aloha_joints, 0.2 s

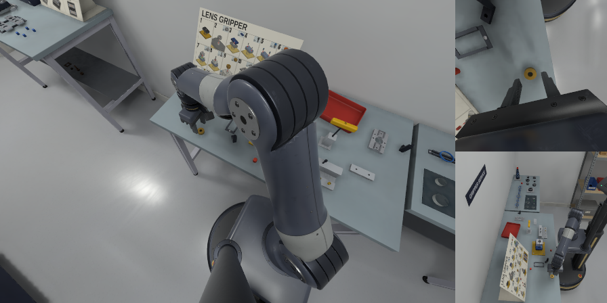R joints -66 43 72 0 65 156, 270 476 53, -1 -1 -100, -100 -1 1, 44. Torso joints 457. Base. Head 30 64. Camera -6 187 611, 38 22 -90, 50 -87 0
[-1.154, 0.759, 1.248, 0.002, 1.143, 2.716, 0.40, 0.457, 0.000, 0.000, 0.000, 0.525, 1.118]

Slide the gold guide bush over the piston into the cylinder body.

[-1.154, 0.768, 1.256, 0.007, 1.119, 2.717, 0.40, 0.457, 0.000, 0.000, 0.000, 0.523, 1.117]
